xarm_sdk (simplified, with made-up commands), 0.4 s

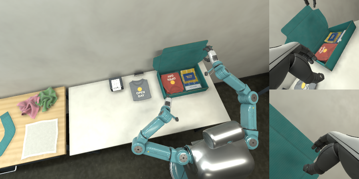R 804 -122 366, 74 -1 -68, 68 0 74, 52, tips 15 13 124, 21 80 125, 4 80 125. L 531 229 203, 23 -11 -97, -87 42 -26, 44, tips 15 -18 125, 21 -77 125, 4 -76 126. Base. Camera 170 503 1344, 43 -4 -90, -20 -98 -5
right.set_servo_cartesian([803.7, -121.7, 366.1, 132.6, 0.2, 89.6])
right.set_gripper_position(462)
right.move_thumb(15.1, 13.1, 124.4)
right.move_index(21.1, 80.2, 125.4)
right.move_middle(3.8, 80.5, 125.0)
left.set_servo_cartesian([530.5, 228.9, 203.0, -164.9, 0.0, -115.9])
left.set_gripper_position(387)
left.move_thumb(15.0, -17.6, 124.6)
left.move_index(21.1, -76.7, 125.5)
left.move_middle(3.9, -75.9, 125.7)
base.move(0.0, 0.0, 0.0)

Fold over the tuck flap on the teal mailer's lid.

right.set_servo_cartesian([857.2, -127.2, 391.3, 126.1, -0.3, 89.7])
right.set_gripper_position(460)
right.move_thumb(15.2, 13.2, 124.4)
right.move_index(21.0, 80.9, 125.5)
left.set_servo_cartesian([530.4, 228.8, 202.9, -164.9, 0.0, -115.9])
left.set_gripper_position(388)
left.move_thumb(15.2, -17.1, 124.4)
left.move_index(21.3, -76.9, 125.7)
left.move_middle(3.9, -75.8, 125.6)
base.move(0.0, 0.2, 0.0)
